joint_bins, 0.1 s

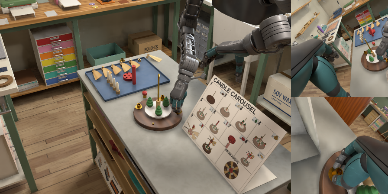R joints 0 20 -58 101 -13 -50 38, 336 26 59, 5 3 -100, 86 50 6, 12, tips 15 33 124, 24 59 125, 6 59 125, -10 43 56. L joints 43 103 -48 120 137 -53 -62, 400 344 461, 7 -16 -98, -40 90 -18, 96, tips 15 12 123, 21 -106 124, 4 -106 125, -13 -107 122. Torso joints 686. Base. Camera 1013 968 956, -38 -72 -58, -88 47 -1

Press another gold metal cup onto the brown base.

128 128 128 127 128 129 128 0 128 128 128 128 128 128 128 128 128 128 128 128 128 128 128 128 128 128 128 255 128 128 128 128 128 128 128 128 128 128 128 128 128 128 128 128
